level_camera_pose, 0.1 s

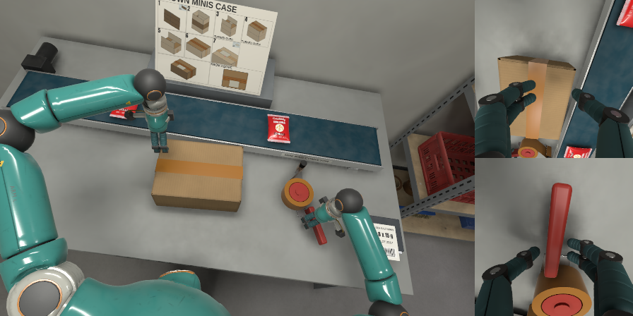R 379 927 257, -4 100 5, -91 -1 -41, 42, tips 0 -30 145, 12 29 147, -12 28 147. L -141 746 444, 0 100 0, -4 0 100, 56, tips 0 37 146, 12 -36 146, -12 -36 147. Base. Camera 1745, 10 88 46, 99 -11 0
R595732314496600505409499459042t500500500i500500500m500500500 L465686361500600500496500600056t500500500i500500500m500500500 B500500500

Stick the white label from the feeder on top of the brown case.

R595732314496600505409499459043i500501500m500501500
